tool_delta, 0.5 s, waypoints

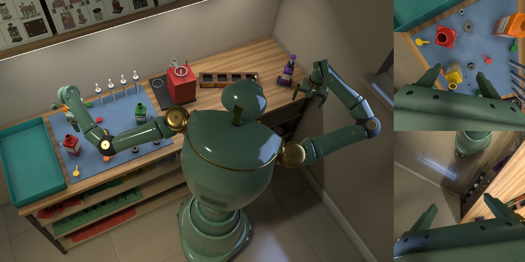R 556 1266 1015, 0 100 0, -94 0 33, 110. L -505 1434 987, 1 100 0, 15 -1 99, 84. Base. Camera 2451, 3 83 55, 100 -4 0

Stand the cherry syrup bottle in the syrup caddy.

R500500500 L561446525500501511500 B500500500
